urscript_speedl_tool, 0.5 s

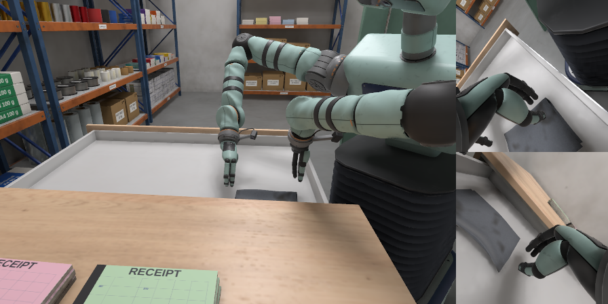R 8 411 716, -2 98 -21, -9 -21 -97, 22, tips 13 22 104, 18 57 105, 3 57 105. L 199 379 687, -2 97 -24, -8 -24 -97, 23, tips 13 -22 104, 18 -57 105, 4 -57 105. Camera 993, 0 41 91, 100 0 0

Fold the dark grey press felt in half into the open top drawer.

speedl(in_tool([-0.096, 0.018, -0.065, -0.03, 0.01, -0.01]), a=5) # right
rq_move(184) # right
set_thumb([0.000, 0.000, 0.000]) # right
set_index([0.000, 0.000, 0.000]) # right
set_middle([0.000, 0.000, 0.000]) # right
speedl(in_tool([0.038, 0.137, -0.050, 0.01, 0.00, 0.00]), a=5) # left
rq_move(181) # left
set_thumb([0.000, 0.000, 0.000]) # left
set_index([0.000, 0.000, 0.000]) # left
set_middle([0.000, 0.000, 0.000]) # left
